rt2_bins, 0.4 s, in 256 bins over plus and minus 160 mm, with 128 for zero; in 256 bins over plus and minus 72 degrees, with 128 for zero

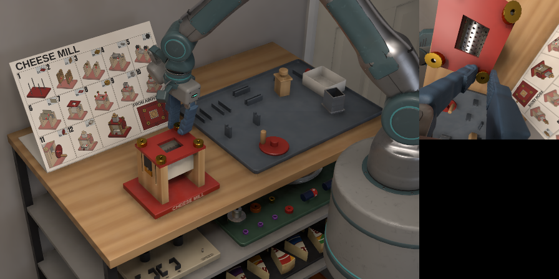R 490 327 153, 10 1 -99, 98 18 10, 24. Base. Camera -759 1073 1165, 67 -46 -59, -56 -83 1

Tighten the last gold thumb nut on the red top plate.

0 128 126 128 128 128 104 255 128 128 128
